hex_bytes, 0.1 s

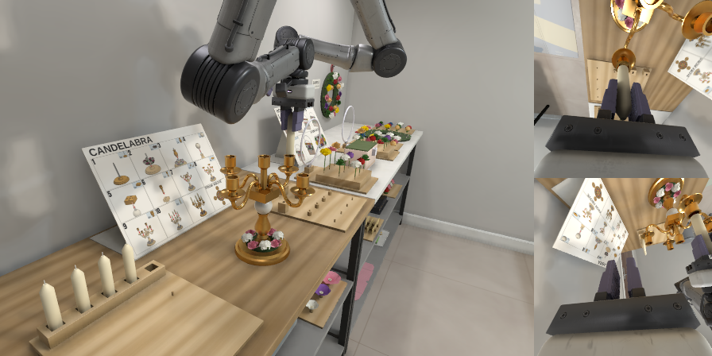R -8 83 1028, -38 82 -42, 74 0 -67, 15. L 67 155 824, -1 100 -2, -86 0 52, 20. Base. Camera 473, 1 34 94, 100 -2 0

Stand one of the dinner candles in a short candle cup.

800800800800800800D8180180181D800800800D65800800800
